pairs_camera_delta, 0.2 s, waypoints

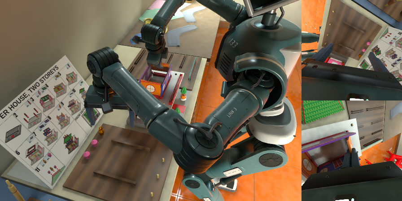R 37 -158 1018, 15 36 92, 26 -92 31, 3. L -116 64 714, 1 76 65, -100 -5 7, 110. Base. Camera 749, 0 -76 -65

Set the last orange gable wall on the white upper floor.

R: position x=+0 y=+5 z=+4 rotation rx=+0.2 ry=-0.1 rz=+0.1 grip=-2 | L: position x=-1 y=-1 z=+0 rotation rx=-0.1 ry=+0.6 rz=+0.7 | base forward=-1 left=+0 turn_left=+0.0
